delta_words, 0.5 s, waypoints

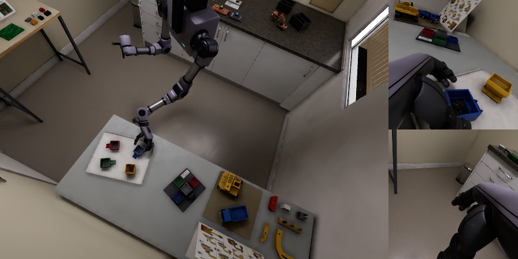R -408 1161 1208, -17 99 -2, -15 0 99, 96, tips 15 -12 123, 26 105 124, 5 106 125, -16 106 122, -40 102 103. L -184 1203 422, -42 58 -69, -85 0 52, 70, tips 15 -4 125, 24 -89 125, 5 -89 125, -11 -40 67, -27 -38 60. Base. Camera 1252, 13 90 43, 99 -14 0

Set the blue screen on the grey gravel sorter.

R right 0 L left 9 down 16 near 16 tipaway 0 close 1t500500500i500500501m500500500r500500499l500500500 B500500500
